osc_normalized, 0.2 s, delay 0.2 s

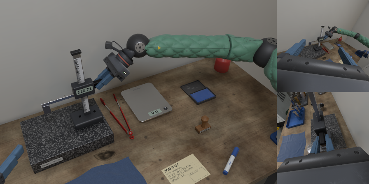R 891 -445 231, 58 58 -57, 71 -71 0, 18. L 901 18 432, 7 -99 -13, -100 -7 0, 110. Camera 499 257 904, 23 -70 -67, -95 -31 0

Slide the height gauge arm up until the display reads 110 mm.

[0.000, 0.000, 0.000, 0.000, 0.000, 0.000, 0.99, 0.000, 0.000, 0.000, 0.000, 0.000, 0.000, -1.00]
